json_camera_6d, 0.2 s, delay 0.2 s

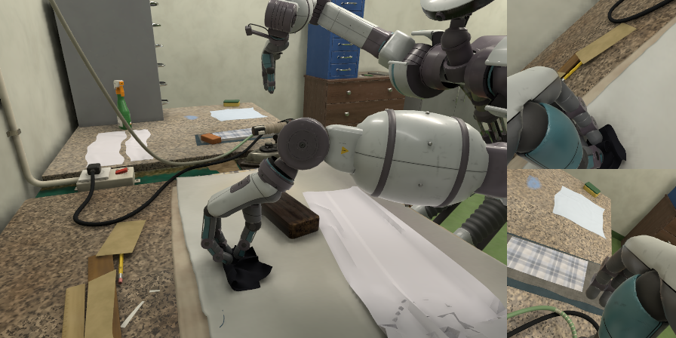R 58 -296 1183, 2 93 37, -6 -37 93, 52, tips 22 21 153, 30 94 154, 6 94 154. L -38 156 633, -2 93 36, 100 0 5, 1, tips 21 -48 152, 30 -70 154, 6 -69 153. Camera 402, -2 -93 -37
{"right": {"position": [0.058, -0.296, 1.183], "rotation": [-0.998, 0.046, -0.052, -0.065, -0.367, 0.928], "gripper": 0.052, "thumb": [0.022, 0.021, 0.153], "index": [0.030, 0.094, 0.154], "middle": [0.006, 0.094, 0.154]}, "left": {"position": [-0.038, 0.156, 0.633], "rotation": [-0.046, -0.357, 0.933, 0.999, -0.001, 0.049], "gripper": 0.001, "thumb": [0.021, -0.048, 0.152], "index": [0.030, -0.070, 0.154], "middle": [0.006, -0.069, 0.153]}}

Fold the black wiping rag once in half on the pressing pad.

{"right": {"position": [0.058, -0.296, 1.183], "rotation": [-0.998, 0.046, -0.052, -0.065, -0.367, 0.928], "gripper": 0.053, "thumb": [0.022, 0.021, 0.153], "index": [0.029, 0.095, 0.155], "middle": [0.006, 0.095, 0.154]}, "left": {"position": [-0.041, 0.157, 0.632], "rotation": [-0.045, -0.358, 0.933, 0.999, 0.000, 0.048], "gripper": 0.031, "thumb": [0.021, -0.030, 0.154], "index": [0.030, -0.086, 0.155], "middle": [0.006, -0.084, 0.155]}}
